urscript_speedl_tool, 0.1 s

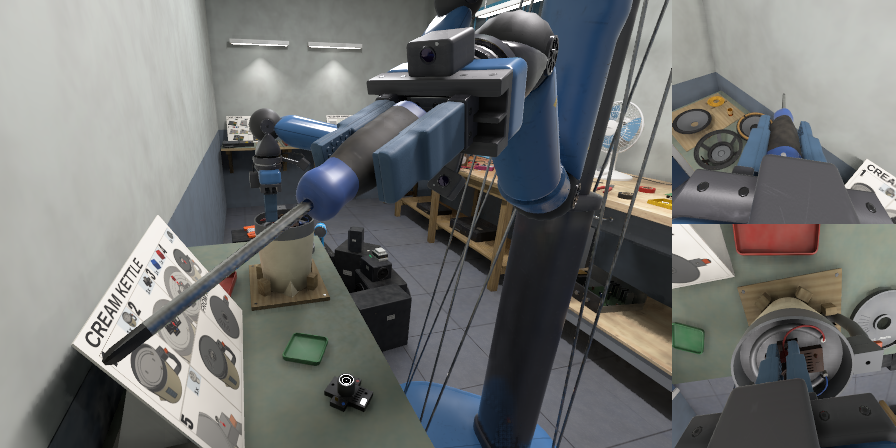R -163 295 855, 0 100 0, -27 0 96, 11. L 15 37 199, -63 31 -71, -75 0 67, 33. Base. Camera 507, 0 35 94, 100 -1 0

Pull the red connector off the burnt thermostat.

speedl(in_tool([-0.002, -0.001, -0.011, 0.00, 0.00, 0.00]), a=5) # right
rq_move(254) # right
speedl(in_tool([0.000, 0.000, 0.000, 0.00, 0.00, 0.00]), a=5) # left
rq_move(254) # left
set_base([0.000, 0.000, 0.00])
